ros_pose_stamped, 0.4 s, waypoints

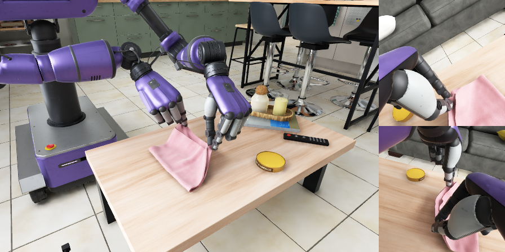R 670 377 116, 3 43 -90, 100 -7 0, 0, tips 27 66 220, 29 91 220, 11 79 110, -18 76 98, -38 73 89. L 887 385 113, 0 -18 -98, -100 1 0, 0, tips 27 -57 217, 31 -83 218, 11 -79 110, -18 -75 98, -39 -73 89. Camera 1441 -99 584, -73 49 -48, 55 83 0
right_pose: {position: {x: 0.6703, y: 0.3772, z: 0.1157}, orientation: {x: -0.714, y: -0.664, z: -0.163, w: 0.149}}
right_gripper: {position: 0.0000}
right_thumb: {thumb_x: 0.0274, thumb_y: 0.0656, thumb_z: 0.2195}
right_index: {index_x: 0.0288, index_y: 0.0911, index_z: 0.2201}
right_middle: {middle_x: 0.0115, middle_y: 0.0787, middle_z: 0.1096}
right_ring: {ring_x: -0.0178, ring_y: 0.0756, ring_z: 0.0980}
right_little: {little_x: -0.0384, little_y: 0.0732, little_z: 0.0888}
left_pose: {position: {x: 0.8867, y: 0.3853, z: 0.1129}, orientation: {x: 0.701, y: -0.707, z: 0.062, w: 0.063}}
left_gripper: {position: 0.0000}
left_thumb: {thumb_x: 0.0268, thumb_y: -0.0573, thumb_z: 0.2174}
left_index: {index_x: 0.0307, index_y: -0.0831, index_z: 0.2178}
left_middle: {middle_x: 0.0112, middle_y: -0.0786, middle_z: 0.1098}
left_ring: {ring_x: -0.0180, ring_y: -0.0749, ring_z: 0.0976}
left_little: {little_x: -0.0387, little_y: -0.0735, little_z: 0.0887}

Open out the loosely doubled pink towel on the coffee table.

right_pose: {position: {x: 0.6546, y: 0.3094, z: 0.1861}, orientation: {x: -0.701, y: -0.679, z: -0.154, w: 0.153}}
right_thumb: {thumb_x: 0.0280, thumb_y: 0.0904, thumb_z: 0.2120}
right_index: {index_x: 0.0324, index_y: 0.0711, index_z: 0.2133}
right_middle: {middle_x: 0.0115, middle_y: 0.0782, middle_z: 0.1099}
right_ring: {ring_x: -0.0182, ring_y: 0.0762, ring_z: 0.0975}
right_little: {little_x: -0.0375, little_y: 0.0731, little_z: 0.0888}
left_pose: {position: {x: 0.8720, y: 0.3151, z: 0.1861}, orientation: {x: 0.701, y: -0.708, z: 0.059, w: 0.066}}
left_thumb: {thumb_x: 0.0280, thumb_y: -0.0748, thumb_z: 0.2126}
left_index: {index_x: 0.0328, index_y: -0.0695, index_z: 0.2125}
left_middle: {middle_x: 0.0112, middle_y: -0.0783, middle_z: 0.1099}
left_ring: {ring_x: -0.0183, ring_y: -0.0748, ring_z: 0.0975}
left_little: {little_x: -0.0377, little_y: -0.0727, little_z: 0.0894}
